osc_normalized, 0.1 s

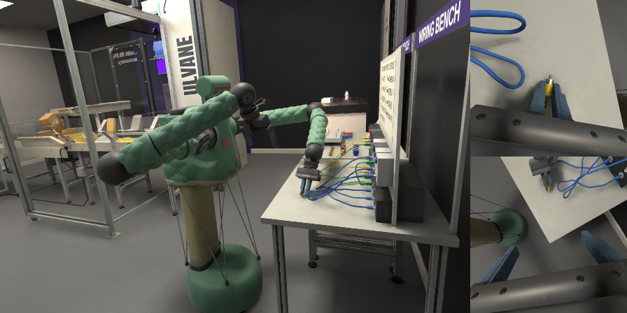R 521 -450 1164, 13 40 -91, 95 -30 0, 110. L 624 -207 867, -15 -56 -82, -96 26 0, 12. Base. Camera 859 -1398 1374, -42 87 -24, 91 41 -10

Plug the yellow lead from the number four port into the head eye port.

[0.002, -0.001, -0.001, 0.000, 0.000, 0.000, -1.00, 0.017, 0.029, 0.057, 0.001, 0.001, 0.021, 1.00, 0.000, 0.000, 0.000]
